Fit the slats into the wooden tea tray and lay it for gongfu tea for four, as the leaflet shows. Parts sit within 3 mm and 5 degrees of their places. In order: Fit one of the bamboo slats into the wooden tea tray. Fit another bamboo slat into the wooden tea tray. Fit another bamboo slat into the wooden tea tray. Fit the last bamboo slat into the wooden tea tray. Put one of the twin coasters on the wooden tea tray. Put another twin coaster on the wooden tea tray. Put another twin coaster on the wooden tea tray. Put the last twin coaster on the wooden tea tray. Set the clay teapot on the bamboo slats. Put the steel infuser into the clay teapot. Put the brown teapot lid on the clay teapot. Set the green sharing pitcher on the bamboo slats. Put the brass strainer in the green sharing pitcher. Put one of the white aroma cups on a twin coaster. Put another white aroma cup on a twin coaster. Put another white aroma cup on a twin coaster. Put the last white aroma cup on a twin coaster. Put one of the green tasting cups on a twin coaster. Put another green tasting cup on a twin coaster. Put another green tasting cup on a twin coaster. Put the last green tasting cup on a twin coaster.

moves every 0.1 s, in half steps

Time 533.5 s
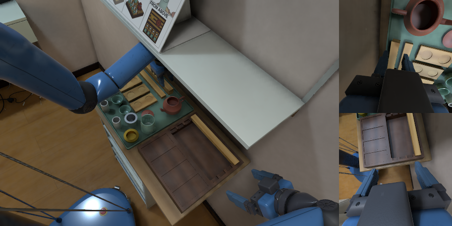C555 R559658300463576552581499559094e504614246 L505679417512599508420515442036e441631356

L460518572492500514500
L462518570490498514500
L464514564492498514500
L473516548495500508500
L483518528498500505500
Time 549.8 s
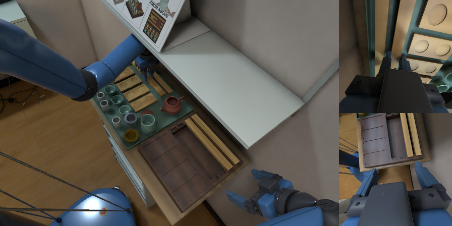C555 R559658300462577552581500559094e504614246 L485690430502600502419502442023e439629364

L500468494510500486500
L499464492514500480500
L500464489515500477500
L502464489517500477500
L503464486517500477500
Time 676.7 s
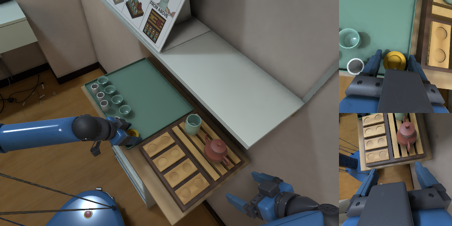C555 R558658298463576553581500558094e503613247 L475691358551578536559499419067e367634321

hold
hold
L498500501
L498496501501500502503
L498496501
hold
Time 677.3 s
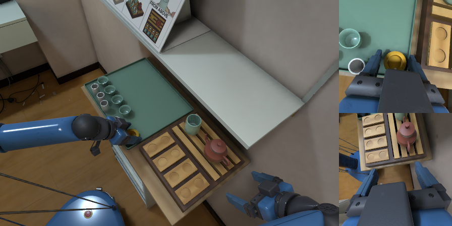C555 R558658299463576553581500558094e503613247 L475690358550578536559500419067e367634321

hold
L500500500500500500497
hold
hold
hold
hold
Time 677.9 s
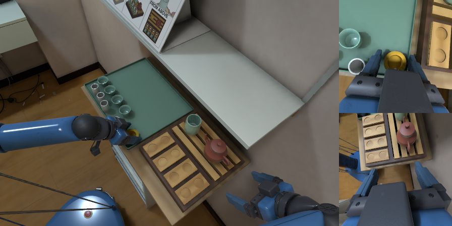C555 R558658299463576553581500558094e503613247 L475690358550578536559500419067e367634321

L499498498500500500497
hold
L498500501500500500497
hold
L500500500500500500497
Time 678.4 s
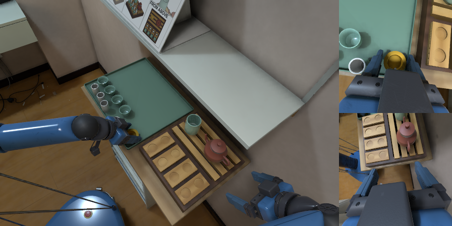C555 R558658299463576553581500558094e503613247 L475690358550578536559500419058e367634321

hold
L500500500500500500497
hold
L500500500500500500497
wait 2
L498494501
L498490501
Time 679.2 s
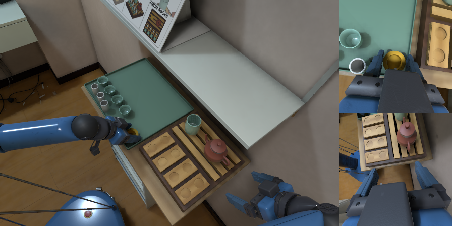C555 R558658299463576553581500558094e503613247 L474689358550578536559500419057e367634321

L499488498
L499486498
L500486500
L501490502
hold
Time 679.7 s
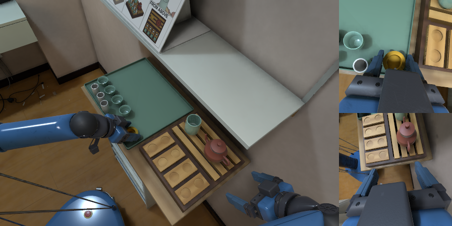C555 R558658299463576553581500558094e503613247 L475686358550578536559500419057e367634321

hold
hold
L502494499
L502486499
L503478501
L505472502
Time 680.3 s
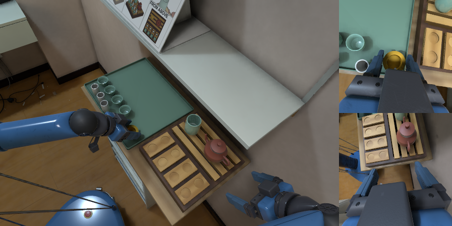C555 R558658299463576553581500558094e503613247 L475683358550578536559500419057e367634321

L518468502
L533466503
L548470502
L554474502
L555474503
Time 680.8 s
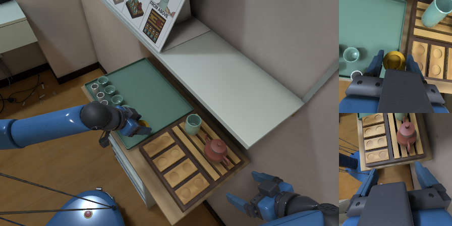C555 R558658299463576553581500558094e503613247 L486675359550578536559500419057e377636324

L553474506
L551474505
L550474503
L550474503
L551474505
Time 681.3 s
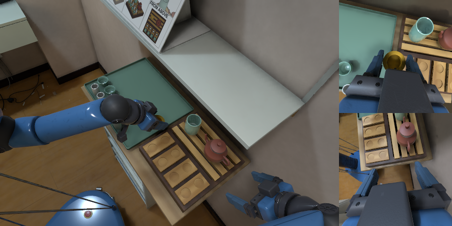C555 R558658299463576553581500558094e503613247 L501668360550578537559500419057e392638326

L551474505
L550472503
L548472502
L547474500
L550480503
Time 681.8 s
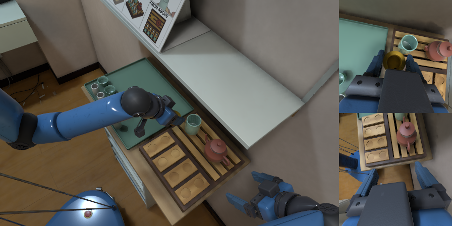C555 R558658299463576553581500558094e503613247 L515661361550578536559500419057e407637329

L555486505
L555494505
L550498503
L543502501
L535502502499500498500
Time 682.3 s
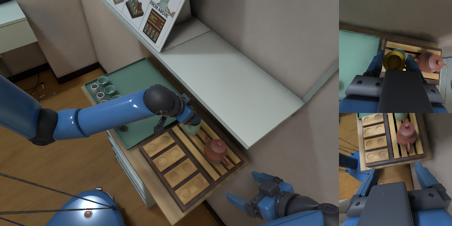C555 R558658299463576553581500558094e503613247 L529661362550578537559500419057e421634330

L526502501
L517502500
L513502500
L511502500
hold
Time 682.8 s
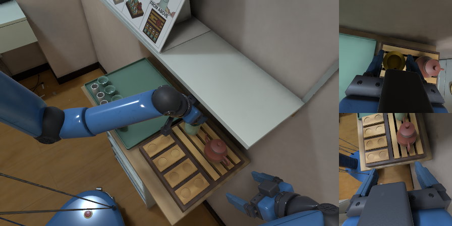C555 R558658299463576553581500558094e503613247 L533661362551578536559499419057e426632331

hold
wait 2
L500504500
L498508501
L498510501
L498512501
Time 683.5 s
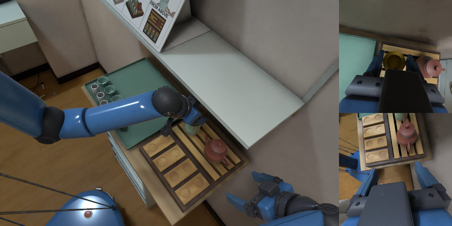C555 R558658299463576553581500558094e503613247 L533663363551578536559499419057e425632331

L498512501
L498510501
L500508500
L500506500
L500506500
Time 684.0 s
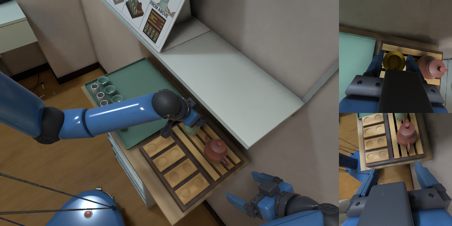C555 R558658299463576553581500558094e503613247 L533666363551578536559499419057e425632331

L498506501
hold
hold
hold
L502500499
L503502497
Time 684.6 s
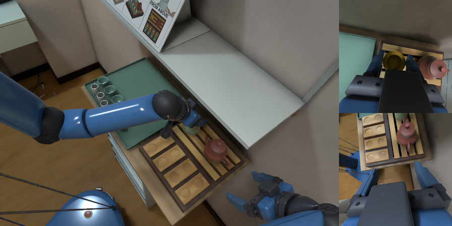C555 R558658299463576553581500558094e503613247 L533667363551578536559499419057e425632331

L501502497
hold
hold
L500502500500500500512
hold
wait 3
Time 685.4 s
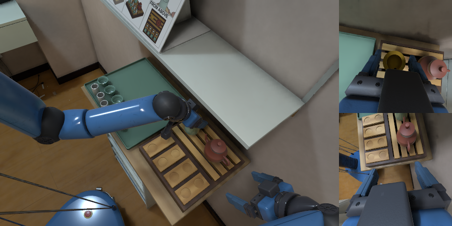C555 R558658299463576553581500558094e503613247 L533667363551578537559499419069e425632331

hold
hold
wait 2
L497492497
L493486494
L484482491
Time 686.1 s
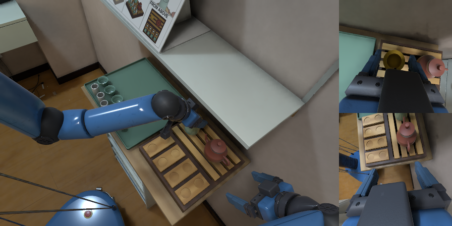C555 R558658299463576553581500558094e503613247 L532665362551578536559499419069e424633330

L471484490
L451488484
L434494482499500503497
L424502492496500506500
L422508503491500512500
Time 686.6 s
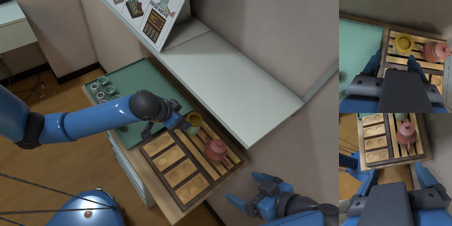C555 R558658299462576553581500558094e503613247 L516663358549580534559499419066e412636329

L421514512488500515497
L419516517489500517500
L417518518489500517497
L418520515489500517500
L416520516489500517497
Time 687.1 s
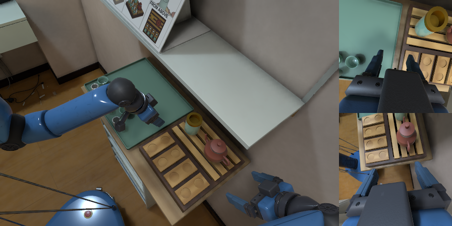C555 R558658299462576553581500558094e503613247 L493668363536590525558499419057e399638328

L413516519489498517500
L418516520489498517497
L423516518491500516500
L423516516491500516497
L420518514489500517500
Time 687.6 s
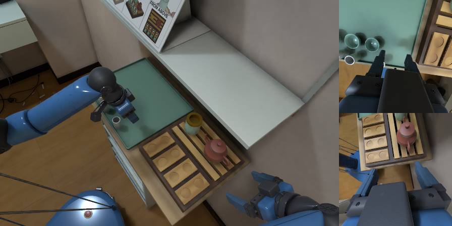C555 R558658299463576553581500558094e503613247 L471673367522596516559500419051e390638325

L428522512490500514497
L440526509491500512500
L460526506495500508497
L476526505
L488522502
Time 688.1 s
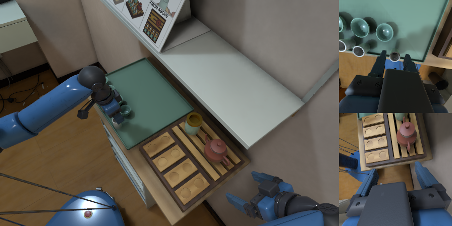C555 R558658299463576553581500558094e503613247 L459679369515598510559500419045e384637321

L496516500
L498508501
hold
L500500500498500501503
hold
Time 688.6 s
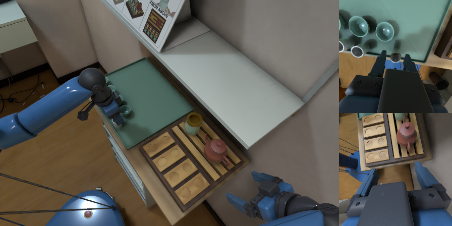C555 R558658299463576553581500558094e503613247 L458681369514598510559500419045e384637320

hold
hold
L499500498502500499497
hold
hold
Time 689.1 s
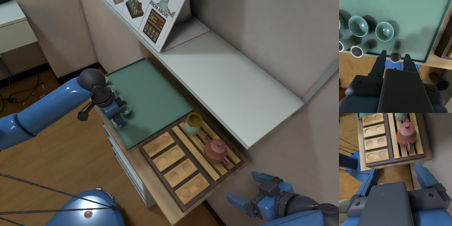C555 R558658299463576553581500558094e503613247 L458682369514598510559500419045e384637320

hold
L500502500
L500508500
L499516498
L497520499499500503503
L497520497
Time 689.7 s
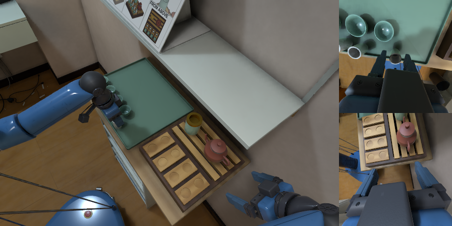C555 R558658299463576553581500558094e503613247 L458685369513599510559500419045e383637320

L497520497
L499516496
L499510498500500500497
hold
hold
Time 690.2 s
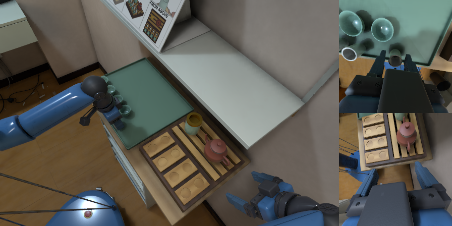C555 R558658299463576553581500558094e503613247 L458688368513599510559500419048e383637320

L500500500
hold
L500500500500500500497
hold
L500500500500500500497
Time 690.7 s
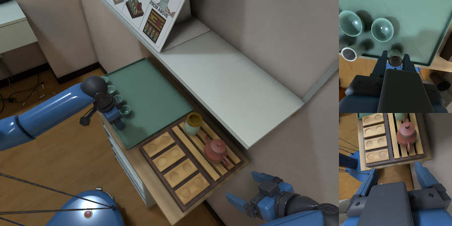C555 R558658299463576553581500558094e503613247 L458689368513599510559500419040e383637320

hold
L500498500500500500497
hold
L499500498500500500497
hold
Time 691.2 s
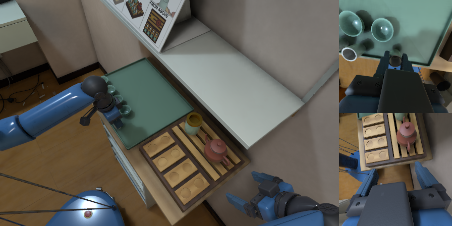C555 R558658299463576553581500558094e503613247 L458688368513599510559500419031e383637320

L498500501500500500497
hold
L500498500500500500497
hold
L500500500
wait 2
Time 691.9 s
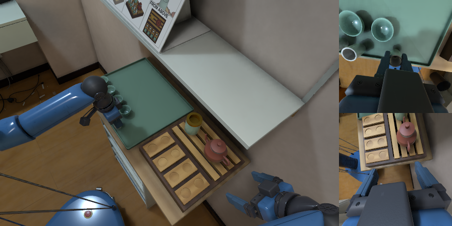C555 R558658299463576553581500558094e503613247 L458689368513599510559500419029e383637320

L500494500
L501486497
L503470497
L506456498
L511446496
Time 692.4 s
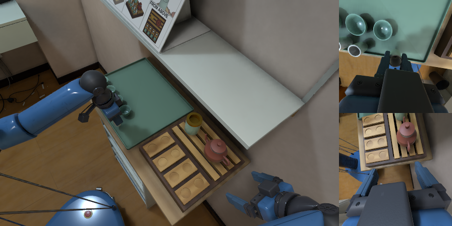C555 R558658299463576553581500558094e503613247 L459681368513599510559500419029e384637320

L519444489
L539460473500500500500
L558482460
L564496453
L565498451
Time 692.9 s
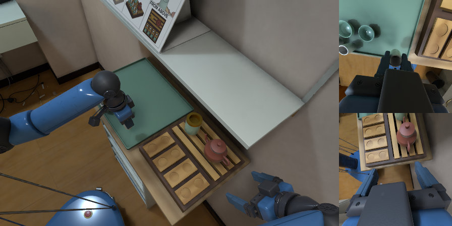C555 R558658299463576553581500558094e503613247 L472674358513599510559501419029e391638326

L564498447
L561500446
L563500445
L564500449
L565500446
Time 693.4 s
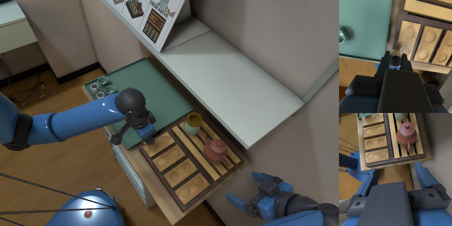C555 R558658299463576553581500558094e503613247 L490674344513599510559501419029e404637328

L567500444
L567500444
L565498446
L567500450
L567500452
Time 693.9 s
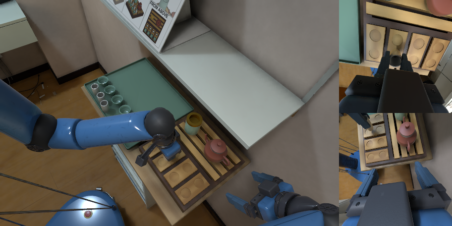C555 R558658299463576553581500558094e503613247 L509674329513599510559501419029e421634326

L567498452
L569496449
L567496450
L562496454
L549498461
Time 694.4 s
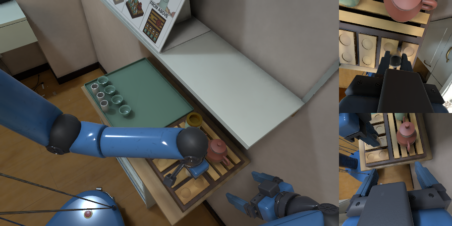C555 R558658299463576553581500558094e503613247 L527674315513599510559501419029e439626321

L539500467
L525506476
L517508483
L511510490
L510508492
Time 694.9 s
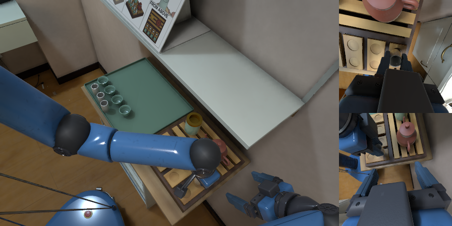C555 R558658299463576553581500558094e503613247 L533676310513599510559501419029e446621318

hold
L501500497
hold
hold
L498502501
hold
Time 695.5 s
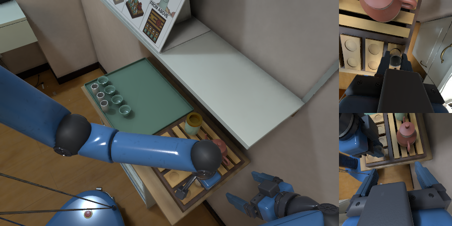C555 R558658299463576553581500558094e503613247 L533677310513599510559500419029e447620317

L499506498
L499508498
L499506498
hold
hold
L500500500
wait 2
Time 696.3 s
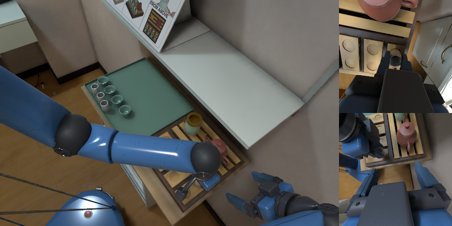C555 R558658299463576553581500558094e503613247 L533678309513599510559500419029e447620317

L499500498
hold
L499500498
hold
hold
L500500500500500500512
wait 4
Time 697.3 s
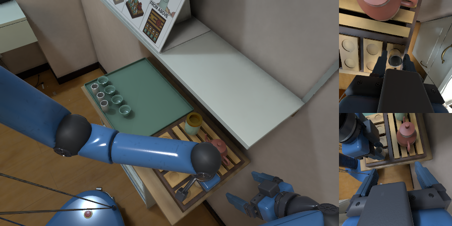C555 R558658299463576553581500558094e503613247 L533679309513599510559500419041e447620317

hold
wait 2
L499490498
L499482498
L499474498
L498468501
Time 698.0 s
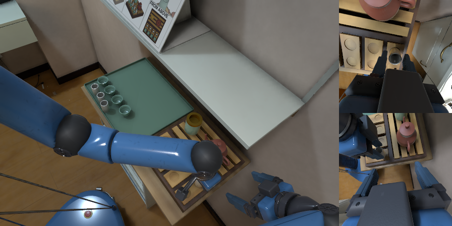C555 R558658299463576553581500558094e503613247 L533675309513599510559500419041e447620317

L492466507500498500500
L481470518500494500500
L458484537500488500500
L440498556500484500500
L428508565500482500500
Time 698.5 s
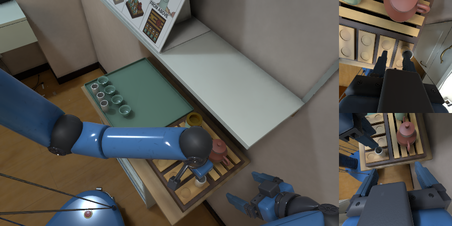C555 R558658299462576553581500558094e503613247 L525669316513599511565500424041e439626320

L425510568500480500500
L426506566500480500500
L427502563501480502500
L430504560501480502500
L433506556503480501500
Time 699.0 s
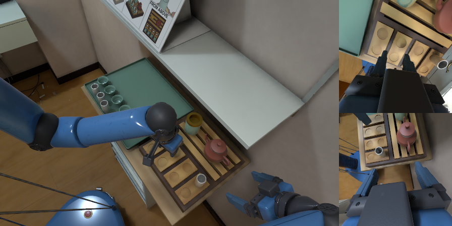C555 R558658299463576553581500558094e503613247 L505671334511599512578499438041e421634327

L430506558503480501500
L428506560500480500500
L427508563500480500500
L427508561501482502500
L428510560501482502500
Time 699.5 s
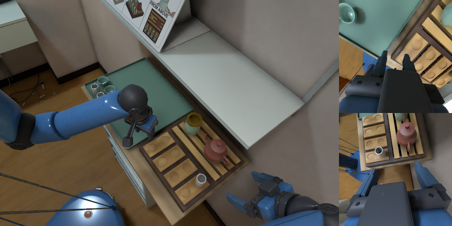C555 R558658299463576553581500558094e503613247 L485673351508599514588500453041e405637329

L431510562502480499500
L433508561502480499500
L433504561501482502500
L431504562501480502500
L430504560503480501500
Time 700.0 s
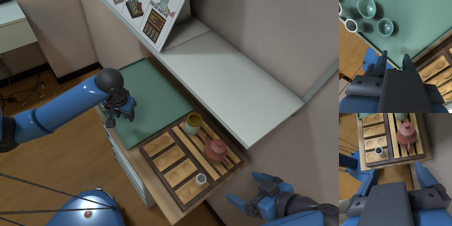C555 R558658299463576553581500558094e503613247 L466675368505599516596500471041e393638326

L430502560503482501500
L432500557500482500500
L436506553500484500500
L446514550503490501500
L462520542503494501500
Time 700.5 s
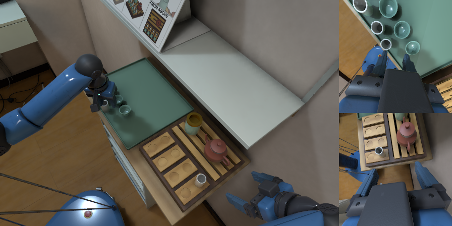C555 R558658299463576553581500558094e503613247 L448677383503599517599500485041e388638322

L475522531
L483520519
L490514512
L494506507
hold
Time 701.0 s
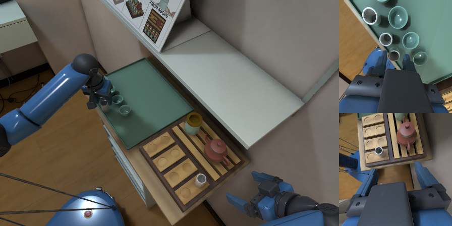C555 R558658299463576553581500558094e503613247 L443681388502599517599500486041e388638321

hold
L497502499
L498508501
L498514501
L496520501
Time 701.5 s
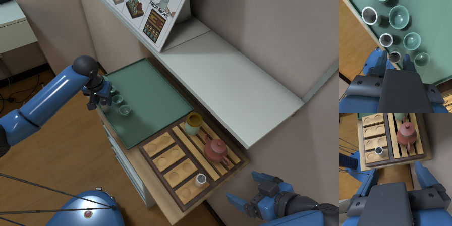C555 R558658299463576553581500558094e503613247 L443683388502598517599500486041e388638320

L496522501
L498522501
L500516500
L500510500
L500504500
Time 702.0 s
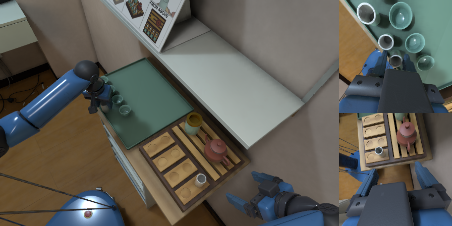C555 R558658299463576553581500558094e503613247 L442688388502598517599500486041e387638320

hold
hold
L500500500500500500497
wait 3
L500498500
L500498500500500500497
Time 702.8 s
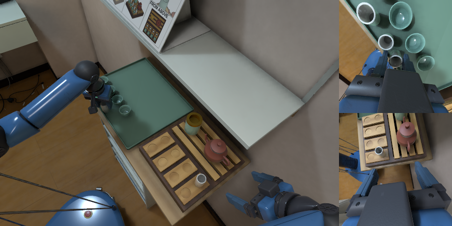C555 R558658299463576553581500558094e503613247 L443688388502598517599500486038e387638320

hold
L500500500500500500497
hold
L500500500500500500497
hold
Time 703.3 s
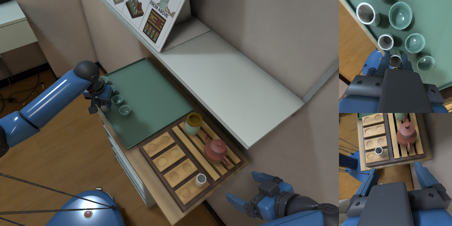C555 R558658299463576553581500558094e503613247 L443688388502598517599500486029e387638320

L500500500500500500497
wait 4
L500492500
L500484500
L502470499
L503458497
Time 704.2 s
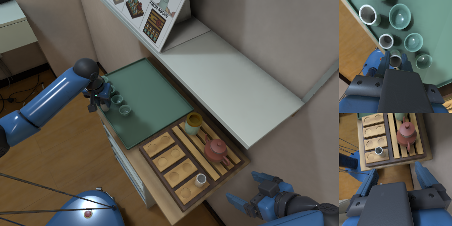C555 R558658299463576553581500558094e503613247 L443685388502598517599500486029e388638320

L510446492500502500500
L518444485500504500500
L534464470500510500500
L551486454500516500500
L563498445500518500500
